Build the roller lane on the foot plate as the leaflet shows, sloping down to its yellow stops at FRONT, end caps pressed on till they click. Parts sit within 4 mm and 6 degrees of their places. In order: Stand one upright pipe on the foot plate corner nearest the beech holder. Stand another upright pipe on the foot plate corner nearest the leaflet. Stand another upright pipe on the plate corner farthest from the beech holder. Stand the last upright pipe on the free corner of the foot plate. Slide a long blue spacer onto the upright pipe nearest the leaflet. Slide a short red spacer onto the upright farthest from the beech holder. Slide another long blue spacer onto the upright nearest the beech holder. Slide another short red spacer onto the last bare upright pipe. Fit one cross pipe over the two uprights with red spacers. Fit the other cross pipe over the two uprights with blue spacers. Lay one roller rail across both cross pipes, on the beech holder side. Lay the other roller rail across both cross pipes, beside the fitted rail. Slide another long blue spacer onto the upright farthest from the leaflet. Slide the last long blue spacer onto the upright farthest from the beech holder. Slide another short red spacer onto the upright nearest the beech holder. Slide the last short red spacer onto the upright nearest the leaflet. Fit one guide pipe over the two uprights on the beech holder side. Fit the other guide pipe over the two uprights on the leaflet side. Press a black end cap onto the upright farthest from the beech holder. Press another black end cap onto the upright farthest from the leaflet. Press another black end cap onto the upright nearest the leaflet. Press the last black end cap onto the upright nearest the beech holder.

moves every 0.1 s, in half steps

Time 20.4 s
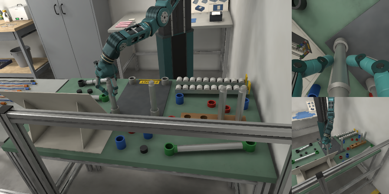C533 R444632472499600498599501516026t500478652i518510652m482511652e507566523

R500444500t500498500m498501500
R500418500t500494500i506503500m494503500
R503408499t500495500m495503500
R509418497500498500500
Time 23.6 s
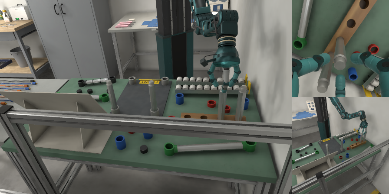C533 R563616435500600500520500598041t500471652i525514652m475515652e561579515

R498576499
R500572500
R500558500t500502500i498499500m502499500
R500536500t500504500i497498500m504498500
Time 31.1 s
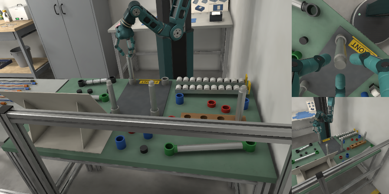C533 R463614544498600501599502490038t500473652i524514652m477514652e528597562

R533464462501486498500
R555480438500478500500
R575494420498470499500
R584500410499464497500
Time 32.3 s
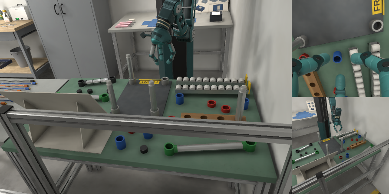C533 R511611494499600501581501559041t500471652i525515652m475514652e545598548

R590500409498464499500
R591500410498466499500
R593500411498468499500
R595498412499468497500
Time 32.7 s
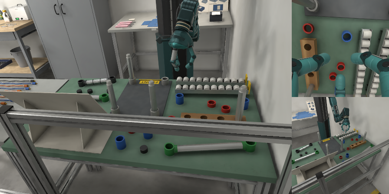C533 R528611477498600501565500576041t500471652i525515652m475514652e550595539

R595498412498468496500
R594496414497470498500
R594496414498472499500
R594496414498474499500
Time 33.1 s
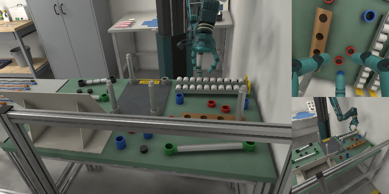C533 R548610459499600500547500588041t500471652i525515652m475514652e557589527

R594496414498474499500
R594496414498474499500
R590498419498478499500
R580500427498482499500
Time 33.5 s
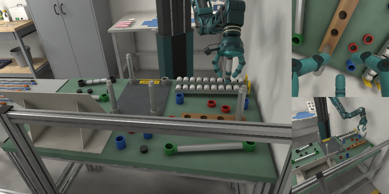C533 R568609441499600501529499596041t500471652i525515652m475514652e566579515

R560506444497486498500
R542508461497490498500
R521506480498494499500
hold
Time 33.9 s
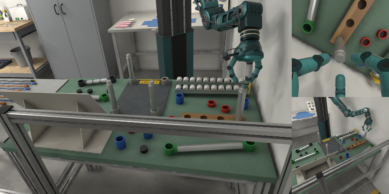C533 R580611431500600501520499598041t500471652i525515652m475514652e570571510

hold
hold
hold
R498528499
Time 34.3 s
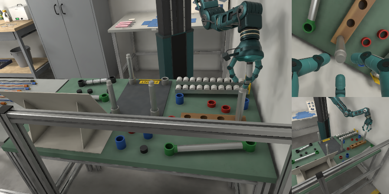C533 R580611431500600500519500598041t500471652i525515652m475514652e570572510

R496554499
R497572501
R498576499498500499500
R500572500
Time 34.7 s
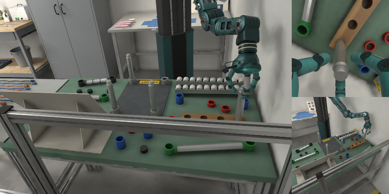C533 R580622430500600500519500598041t500471652i525515652m475514652e569574512

R500556500t500502500i499499500m502499500
R500534500t500504500i497498500m504498500
R500518500
Rt500504500i497498500m504498500
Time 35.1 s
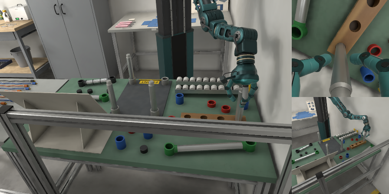C533 R580633430500600500519500598035t500474652i523513652m478513652e569575512

Rt500504500i497498500m504498500
Ri497498500m504498500
Rt500504500i497498500m504498500
Rt500504500i497498500m504498500
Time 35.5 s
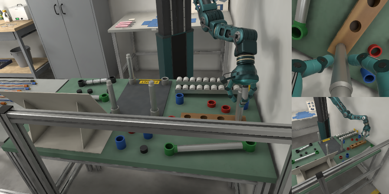C533 R580633430500600500519500598028t500478652i520512652m481511652e569575512

Ri497498500m504498500
Rt500501499i497498499m503498498
Rt500508496i489494495m511494494
Rt500514493i482489490m519489489
Rt500516492i480488488m520488488
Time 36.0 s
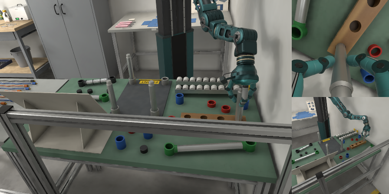C533 R580633430500600500519500598022t500481651i518510652m484509652e569575512

hold
hold
R502470501t500515493
R501444503
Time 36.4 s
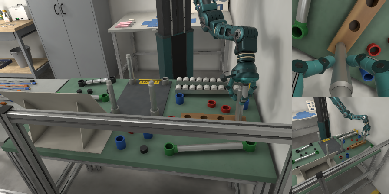C533 R580629430500600500519500598021t500481651i518510651m484509651e569575513

R498432506500502500500
R489438519500504500500
R474456548500508500500
R459480581503514499500
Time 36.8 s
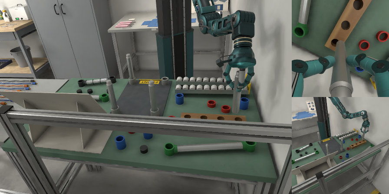C533 R576618437500600499524501597021t500481651i518510651m484509651e568578516

R448492603503518499500
R441490613502520501500
R439486616502520501500
R440482614502518501500
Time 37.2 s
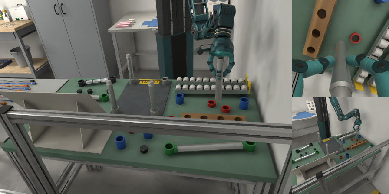C533 R564616461500600499537501593021t500481651i518510651m484509651e563591532

R445484608503518499500
R451488600503516499500
R460492579504514501500
R471494556503510502500
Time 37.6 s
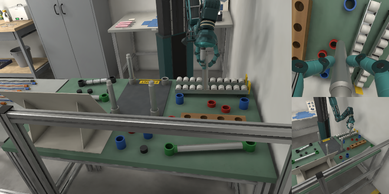C533 R555613478501600499546500589021t500481651i518510651m484509651e558598545

R483496527502506501500
hold
hold
hold
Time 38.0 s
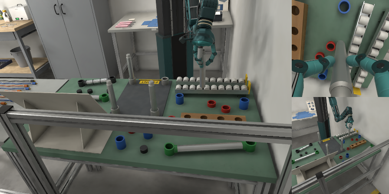C533 R553613482500600500548500588021t500481651i518510651m484509651e558598547

B499500499
B493500495
B481500487
B466500481
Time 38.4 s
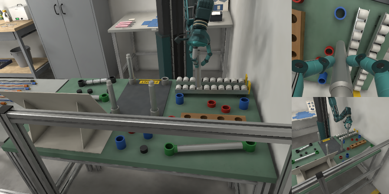C533 R547613485500600500552500585021t500481651i518510651m484509651e555598550

B454500478
B445500471
B440501466
R499498504 B438501463
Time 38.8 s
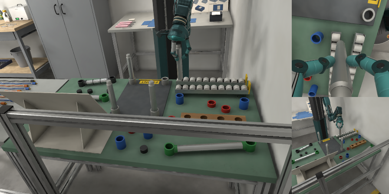C533 R527613510500600500561500579021t500481651i518510651m484509651e543598570

B441500464
B448500467
B457500471
B469499479
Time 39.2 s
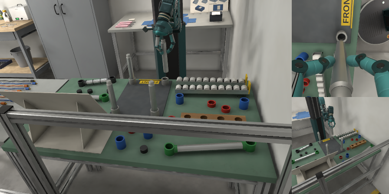C533 R512612533500600499568500573021t500481651i518510651m484509651e533598593

B483499490
R504502491
hold
Ri481488488
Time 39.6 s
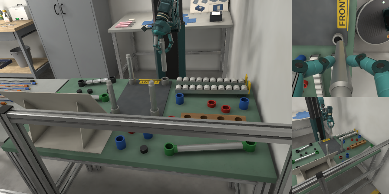C533 R511613535500600500569500573021t500481651i518510651m484509651e532598597

Ri481488488
Ri481488488
Ri481488489
Ri481488489
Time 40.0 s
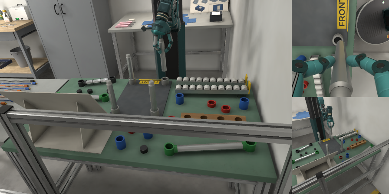C533 R511612535500600500569500572021t500481651i518510651m484509651e532598597

Ri481488489
Ri481488489
Ri481487489
R499502502i481487489 B500500500
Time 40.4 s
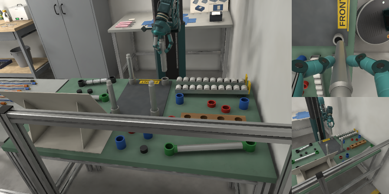C533 R511613535500600500569500572021t500481651i518510651m484509651e532598597

R501514498i481487489
R502530494i481487488m519488489
R502538490501500503500i481487488m518488489
R501540488i481487488m518488489
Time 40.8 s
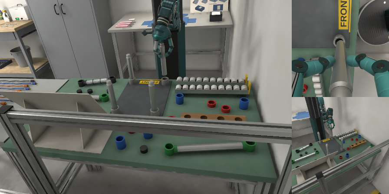C533 R511619533499600500569501572021t500481651i518510651m484509652e533599599

R501534491i481487488m518488489
R502526497i481487488m518488489
R501520498i481487488m518488489
R501518498i481487488m518488489
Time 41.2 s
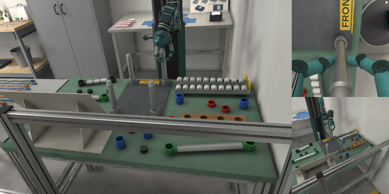C533 R511624532499600500569501572021t500481651i518510651m484509651e533600601

R500522500i481487488m518488489
R500530500i481487488m518488489
R500534500i481487488m518488489
R500534500i481487488m518488489
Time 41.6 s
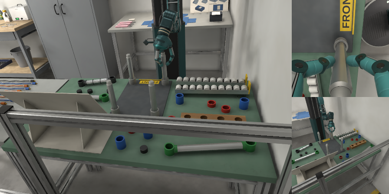C533 R511631532499600500569501572021t500481651i518510651m484509652e534601604

R500520500i481487488m518488489
Ri481487488m518488489
Ri482487489m518488489
R500502500i482487489m518488489
R500502500502500501500t500511495i486490492m514491492
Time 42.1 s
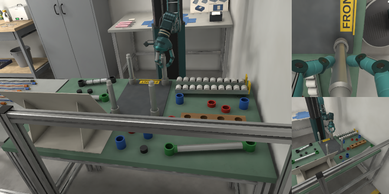C533 R511633532499600500569501572021t500481651i518510651m484509651e534601605

Rt500504499i495496498m505497498
R500500500t500499500i501500500m499500500
Rt500499500
R500496500t500498500i501501500m499501500
R500472500t500498500i501501500m498501500
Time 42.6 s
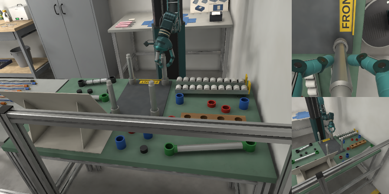C533 R511632532499600501569500572026t500478652i520511652m482510652e534601605

R500442500t500495500i504502500m494503500
R500414500t500494500i505503500m494504500
R498402499i504502500
R493412495500502500500
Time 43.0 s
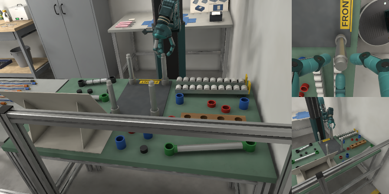C533 R511616532498600500569501572037t500473652i524514652m477513652e533599597

R485436490t500497501i503502501m496502501
R472468478501506498500t500493501i506504501m493504501
R458496469501510498500m494504500
R455510466500510500500t500495500
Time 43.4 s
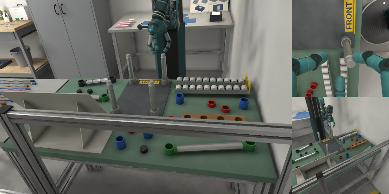C533 R506608528499600500572501569049t500467653i528516653m471516653e529595588

R459514472500510500500
R477510484
R492502494499502502500
hold
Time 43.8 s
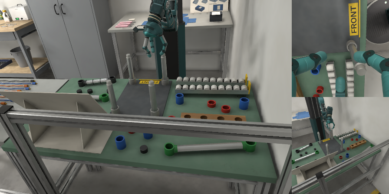C533 R500610524499600500575500566053t500465653i530517653m470517652e527593586

R502500501
hold
hold
B502500499
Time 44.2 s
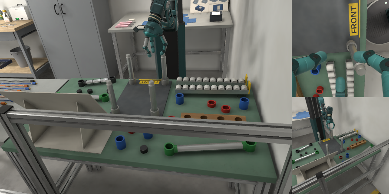C533 R500610524499600500575501566053t500465653i530517653m470517652e527593586

B509500496
B519500491
B530500487
B540499483
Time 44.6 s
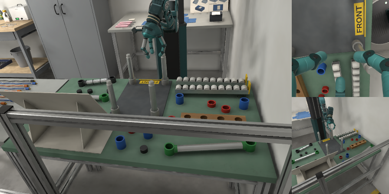C533 R498610517499600500577501564053t500465653i530517653m470517652e527594579

B548499479
B555499477
B561499474
B566498471
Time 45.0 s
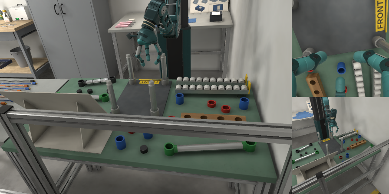C533 R491610495499600500582501558053t500465653i530517653m470517652e525594557

R498500499 B569498469
B570498470
B569498470
B566498470
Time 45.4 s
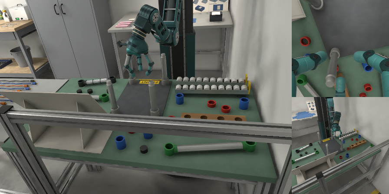C533 R480610470499600501587501550053t500465653i530517653m470517652e520593529

B563498472
B558499475
B552499478
B543499481
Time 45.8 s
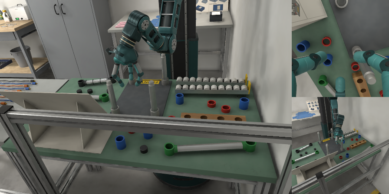C533 R470610451499600501590501543053t500465653i530517653m470517652e514593505

B534499484
R502498504 B524500490
B514500495
hold
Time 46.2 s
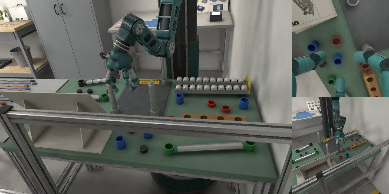C533 R466611443499600501591501541053t500465653i530517653m470517652e510593495

hold
R501498506
hold
hold
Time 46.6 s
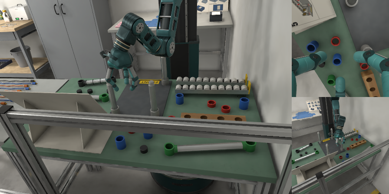C533 R467610444499600500591501541053t500465653i530517653m470517652e510594495

hold
hold
hold
R486504495495514494500
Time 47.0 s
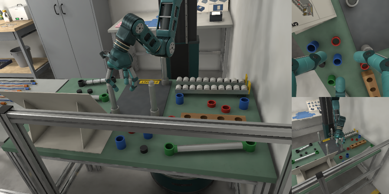C533 R466610444499600500592501540053t500465653i530517653m470517652e510594495

R470510487490528486500
R470518477484544477500
R477526470478556472500
R488528465474564470500
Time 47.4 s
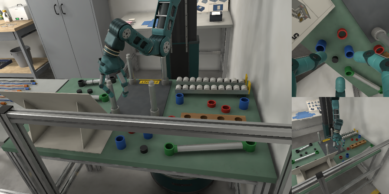C533 R461614439512599488599489513053t500465653i530517653m470517652e505591493

R500524461473566469500
R510520461473566469500
R516516460473566469500
R518516459474568470500
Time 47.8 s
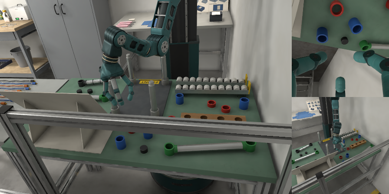C533 R463619429522588457586462466053t500465653i530517653m470517652e503590494

R520514460478570472500
R521512466481568472500
R519510469481566475500
R513508470480568476500
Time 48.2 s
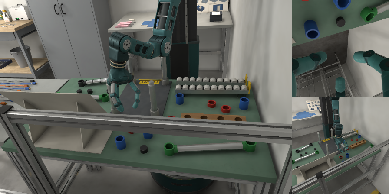C533 R467621421511576436552441438053t500465653i530517653m470517652e506592495

R509506470479572478500
R504506473480572479500
R502510480482572477500
R501512488484572477500
